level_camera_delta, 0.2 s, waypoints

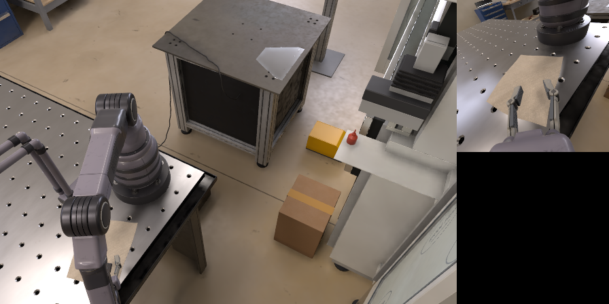R -354 991 394, -31 44 84, 93 -3 36, 40. Camera 1043, -1 78 63, 100 1 0

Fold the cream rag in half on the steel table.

R507494522497483497500
